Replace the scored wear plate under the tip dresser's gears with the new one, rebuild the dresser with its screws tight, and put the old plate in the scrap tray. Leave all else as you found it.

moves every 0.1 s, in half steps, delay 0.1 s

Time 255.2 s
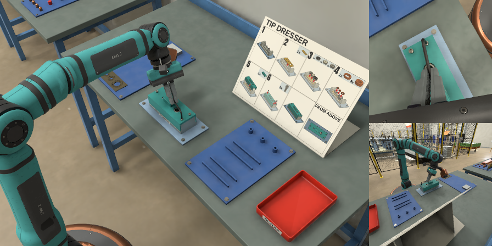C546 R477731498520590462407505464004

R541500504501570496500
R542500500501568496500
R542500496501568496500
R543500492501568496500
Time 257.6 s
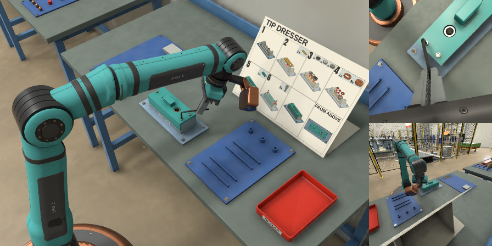C546 R497731486458590494494504600004

R497500467496530501500
R496500469496526501500
R495500471494522500500
R496500475494516500500
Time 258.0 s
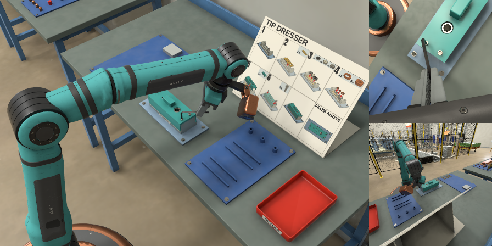C546 R497731483457591501510504599004

hold
hold
hold
hold
R498500495494490500500
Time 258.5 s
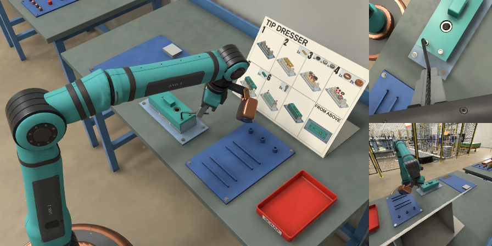C546 R497731483458591503515504599004

R500500506494478500500
R500500513496470501500
R502500513497468503500
R503506510498476512500
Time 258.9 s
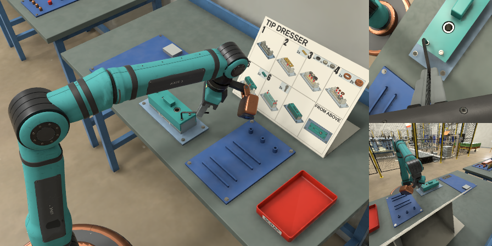C546 R497731484457590497506506600004

R504512506499486521513
R504512501500494519500
hold
hold
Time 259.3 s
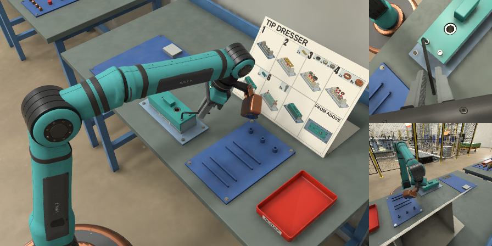C546 R498733485449586493497506600017

hold
R498496499510500501500
R501498503525502500500
R503496503548506502500
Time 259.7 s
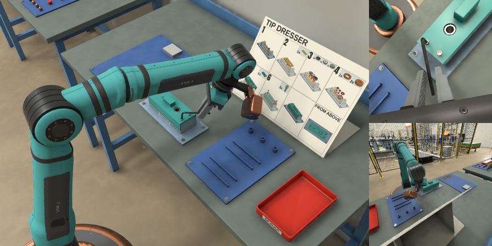C546 R498733485448585495497504600017

R507496505570508501500
R509494503586510503500
R511494504597512502500
R513494505601514501500
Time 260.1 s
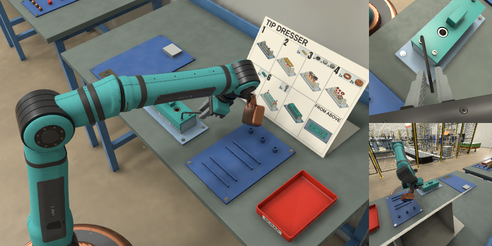C546 R499733486447580527500468595017

R513492505599514501500
R514492503589514501500
R512492502574512500500
R508494501553510500500
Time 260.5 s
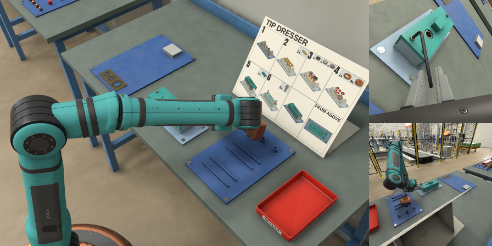C546 R502733487449555566506426567017

R503496499534506499483
R501496498
hold
R498498499504500501500
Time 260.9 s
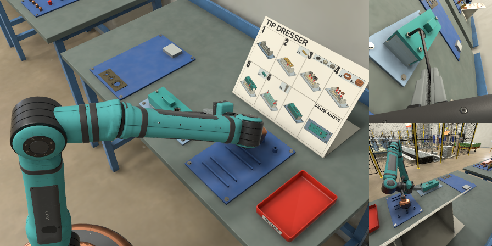C546 R502732486451541577508414551004

hold
hold
hold
hold
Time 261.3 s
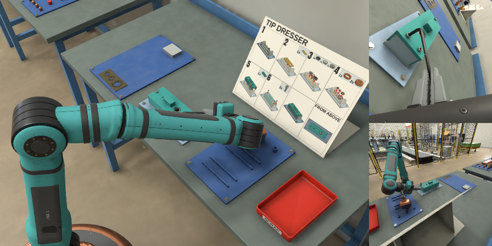C546 R503733486451540577508414550004

hold
R497496501
R495496502
hold
hold
R496496501
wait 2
R496484501
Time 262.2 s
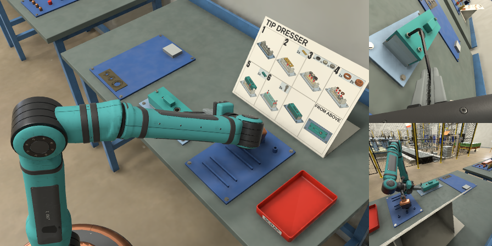C546 R502732487451541577508414550004

R495470502498498499500
R489458519483488494500
R482456538467476486500
R471462564445458476500
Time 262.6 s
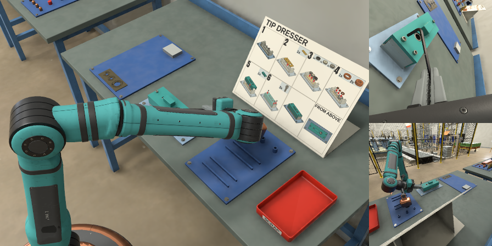C546 R502728488449544574505416554004

R464470585430446465500
R455476599424436457500
R448480605424432452500
R440482610433428449500
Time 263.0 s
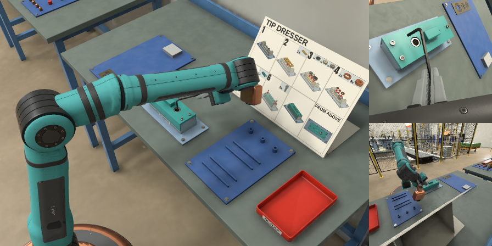C546 R496724501444575536473442577004

R432486616439424449500
R420490625451416451500
R408494629458412456500
R399496632466406458500
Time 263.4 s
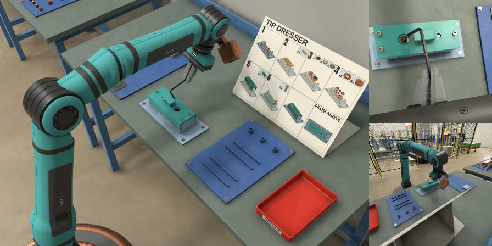C546 R486723520463592488430481569004

R389498629471404456500
R382498626476400453500
R376498620483398452500
R376502618488396449500
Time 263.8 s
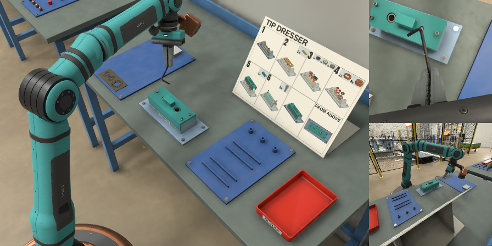C546 R469723540500592462403510524004

R379506616495394447500
R393512619503398448500
R415520627508406454500
R451530635511424463500
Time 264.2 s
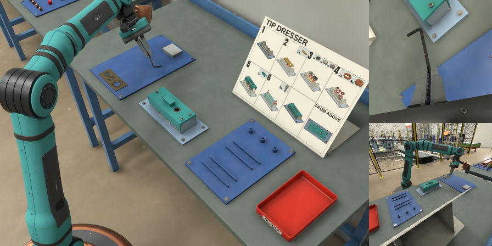C546 R451724559545584472412537469004

R488540642509446475500
R523546646507468486500
R548550648
R562552644
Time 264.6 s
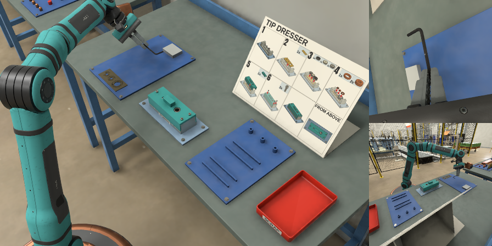C546 R448730582562578491431549447004

R568554640
R562558619
R545566584
R528566546
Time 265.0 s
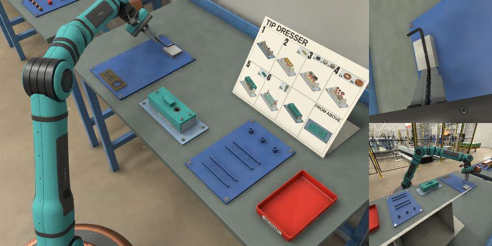C546 R457739603563577492432550446004

R515554518
R507538505
hold
hold
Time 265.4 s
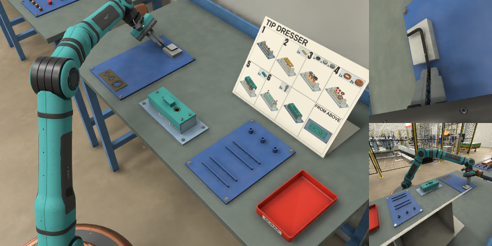C546 R459748607563577492432550447004

hold
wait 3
R503496497
R504496495
hold
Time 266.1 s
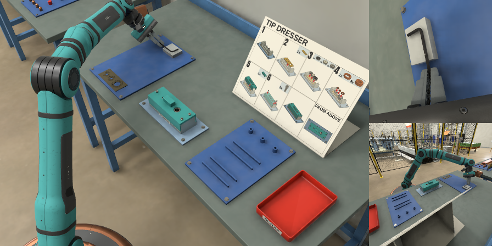C546 R460749608563577492432550447004

hold
hold
R501498496500500500510
R501498496500500500509
hold
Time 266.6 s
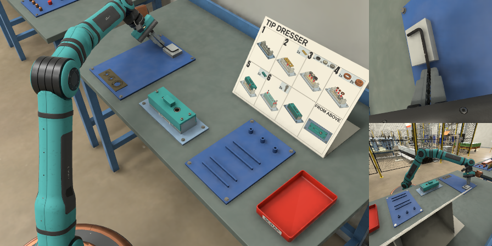C546 R460748607563577492432550447005

hold
R501496498
R489482500
R478464501
R477434500
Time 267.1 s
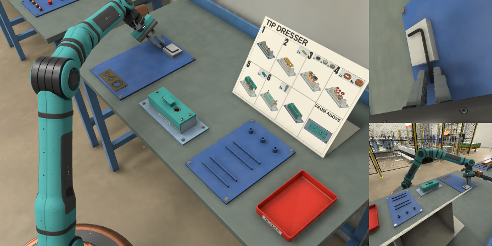C546 R459748607563577492432550447013

R480410495499498502508
R473400476501498509500
R456404451502496518520
R429432418504494531500
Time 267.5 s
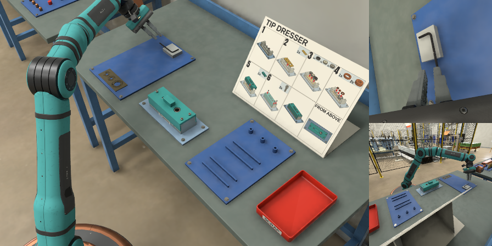C546 R455735606561579493431549446013

R410460394505492540532
R396486379503492546500
R390498373504492550513
R386502371503492552500
